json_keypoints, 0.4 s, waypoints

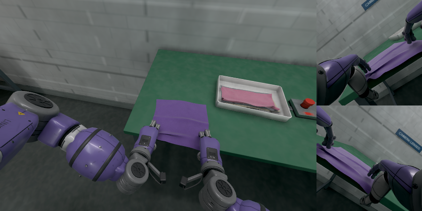R 411 -100 3, 49 0 -87, 87 0 49, 65, tips 15 7 125, 24 86 125, 7 87 125, -10 40 66. L 410 90 5, 49 0 -87, -87 0 -49, 65, tips 15 -7 125, 23 -87 126, 7 -87 125, -10 -40 66. Base. Head 12 50. Camera 139 16 541, 63 13 -77, 21 -98 0
{"right": {"points": [352.8, -99.9, 107.9, 374.2, -99.7, -17.6, 448.3, -100.1, 23.8], "thumb": [15.1, 6.6, 124.8], "index": [23.7, 86.5, 125.1], "middle": [6.5, 86.5, 125.4], "ring": [-9.8, 40.1, 66.2]}, "left": {"points": [351.3, 89.9, 109.9, 372.5, 90.2, -15.6, 446.8, 90.0, 25.7], "thumb": [15.0, -6.8, 124.6], "index": [23.5, -86.5, 125.5], "middle": [6.7, -87.1, 125.3], "ring": [-10.2, -40.3, 65.9]}, "base": [0.0, 0.0, 0.000], "head": [0.209, 0.874]}

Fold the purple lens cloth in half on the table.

{"right": {"points": [368.8, -98.3, 106.4, 390.4, -98.1, -19.1, 464.5, -98.5, 22.4], "thumb": [15.2, 6.4, 124.8], "index": [23.6, 86.3, 125.1], "middle": [6.5, 86.1, 125.4], "ring": [-9.8, 40.1, 65.4]}, "left": {"points": [372.6, 90.0, 110.7, 393.0, 90.2, -15.0, 467.6, 90.0, 26.0], "thumb": [15.2, -7.2, 124.6], "index": [24.1, -86.2, 125.4], "ring": [-10.3, -40.3, 65.2]}}
